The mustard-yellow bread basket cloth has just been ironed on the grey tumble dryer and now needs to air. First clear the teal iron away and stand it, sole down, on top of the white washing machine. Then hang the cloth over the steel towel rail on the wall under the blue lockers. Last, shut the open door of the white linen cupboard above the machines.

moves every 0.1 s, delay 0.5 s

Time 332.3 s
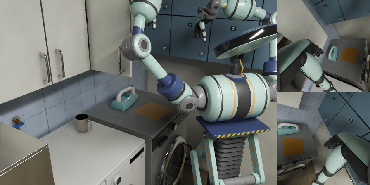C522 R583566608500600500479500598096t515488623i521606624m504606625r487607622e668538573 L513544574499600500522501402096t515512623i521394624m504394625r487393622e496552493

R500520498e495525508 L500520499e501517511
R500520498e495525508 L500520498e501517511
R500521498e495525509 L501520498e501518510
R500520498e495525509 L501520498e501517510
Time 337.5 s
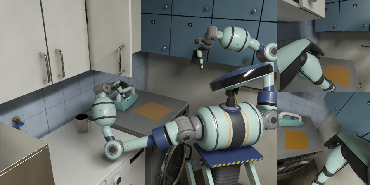C522 R583603607500600500479500598096t515488623i521606624m504606625r487607622e668578573 L478643603558571539508542410084t515502625i521404625m504404625r488403621e469683511

L497514550501483507500t500499500i500501500m500501500r500501500
L499512548502484508500t500499500
L501509539502487508500t500499500m500501500r500501500
L502511541502486509500t500497500i500502500
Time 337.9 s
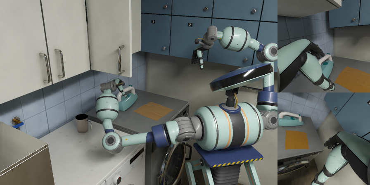C522 R583603608500600500479500598096t515488623i521606624m504606625r487607622e668578573 L473649625544575549525542413082t515502625i521405625m504405625r488403621e467676513

L503514548503483511500t500499500i500501500r500501500
L507516551503482513500t500497500i500501500m500501500r500502500
L509516548502483514500t500499500i500501500m500501500
L511514543502484514500t500496500i500502500m500501500
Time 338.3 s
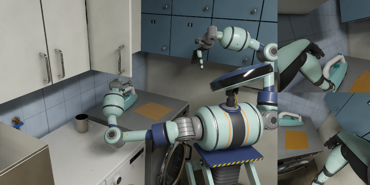C522 R583603608500600500479500598096t515488623i521606624m504606625r487607622e668578573 L471655645525578557539546420080t515501624i521406625m504406625r488405621e468676526

L512513540503485514500t500499500i500501500m500501500r500502500
L514512537503485514500t500497500i500501500m500501500
L516512534502485514500t499500500i500501500m500501500
L518511532502484513500t500498500r500501500
